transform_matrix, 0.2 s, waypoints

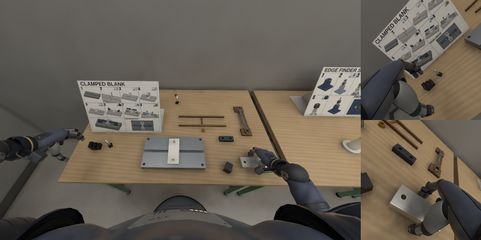R 338 -380 19, 1 1 -100, 100 -3 1, 71, tips 15 4 125, 24 89 126, 7 90 125, -10 40 66, -21 39 59. L 351 429 194, 1 1 -100, -98 18 -1, 75, tips 15 -2 124, 24 -91 125, 7 -91 125, -10 -41 66, -22 -39 60. Base. Camera 124 -1 682, 59 -1 -80, -1 -100 0
right matrix: 0.030 1.000 0.006 0.338 1.000 -0.030 0.005 -0.380 0.005 0.006 -1.000 0.019; gripper: 0.071; thumb: 0.015 0.004 0.125; index: 0.024 0.089 0.126; middle: 0.007 0.090 0.125; ring: -0.010 0.040 0.066; little: -0.021 0.039 0.059
left matrix: -0.179 -0.984 0.007 0.351 -0.984 0.179 0.005 0.429 -0.006 -0.006 -1.000 0.194; gripper: 0.075; thumb: 0.015 -0.002 0.124; index: 0.024 -0.091 0.125; middle: 0.007 -0.091 0.125; ring: -0.010 -0.041 0.066; little: -0.022 -0.039 0.060
base: 0.000 0.000 0.000

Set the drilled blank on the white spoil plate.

right matrix: 0.030 1.000 0.007 0.338 1.000 -0.030 0.005 -0.380 0.005 0.007 -1.000 0.020; gripper: 0.070; thumb: 0.015 0.006 0.125; index: 0.024 0.087 0.126; middle: 0.007 0.088 0.125; ring: -0.010 0.040 0.065
left index: 0.024 -0.092 0.125; middle: 0.007 -0.092 0.125; ring: -0.010 -0.041 0.065; little: -0.021 -0.039 0.059
